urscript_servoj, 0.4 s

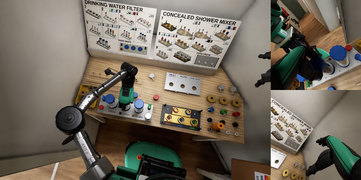R joints -31 138 48 94 94 -53 49, 585 -208 466, 21 0 -98, 98 0 21, 96, tips 15 -12 123, 21 106 124, 4 106 125, -13 107 122, -28 104 102. L joints 99 55 -109 87 115 -107 -144, 400 317 177, 1 2 -100, 100 8 1, 52, tips 15 -13 125, 25 -80 126, 6 -80 126, -11 -43 56, -22 -42 51. Torso joints 331. Base. Camera 204 191 1023, 30 9 -95, 25 -97 -1
servoj([-0.5365, 2.4031, 0.8427, 1.6483, 1.6350, -0.9314, 0.8494]) # right
rq_move(0) # right
set_thumb([0.015, -0.012, 0.123]) # right
set_index([0.021, 0.106, 0.124]) # right
set_middle([0.004, 0.106, 0.125]) # right
set_ring([-0.013, 0.107, 0.122]) # right
set_little([-0.028, 0.104, 0.102]) # right
servoj([1.7364, 0.9578, -1.9076, 1.5131, 2.0098, -1.8713, -2.5112]) # left
rq_move(117) # left
set_thumb([0.015, -0.013, 0.125]) # left
set_index([0.025, -0.080, 0.126]) # left
set_middle([0.006, -0.080, 0.126]) # left
set_ring([-0.011, -0.043, 0.056]) # left
set_little([-0.022, -0.042, 0.051]) # left
set_torso([0.331])
set_base([0.000, 0.000, 0.0000])

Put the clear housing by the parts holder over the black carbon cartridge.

servoj([-0.5337, 2.4027, 0.8432, 1.6504, 1.6352, -0.9333, 0.8503]) # right
servoj([1.7279, 1.1357, -1.8867, 1.5325, 2.2176, -1.6108, -1.9656]) # left
rq_move(66) # left
set_thumb([0.015, -0.004, 0.125]) # left
set_index([0.024, -0.090, 0.126]) # left
set_middle([0.006, -0.090, 0.126]) # left
set_ring([-0.010, -0.041, 0.060]) # left
set_little([-0.022, -0.041, 0.053]) # left
set_base([0.000, 0.000, 0.0004])
